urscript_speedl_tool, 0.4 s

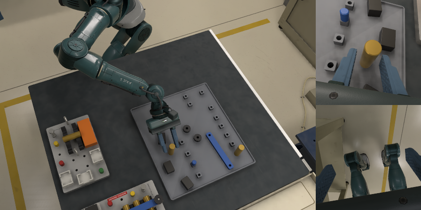R -601 806 889, 0 100 0, -63 0 77, 110. L 88 991 406, 31 64 -70, -92 0 -40, 37. Base. Camera 1034, 4 86 51, 100 -4 0

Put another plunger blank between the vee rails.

speedl(in_tool([0.000, 0.000, 0.000, 0.00, 0.00, 0.00]), a=5) # right
rq_move(0) # right
speedl(in_tool([-0.001, 0.001, 0.015, 0.00, 0.00, 0.00]), a=5) # left
rq_move(169) # left
set_base([0.000, 0.000, 0.000])
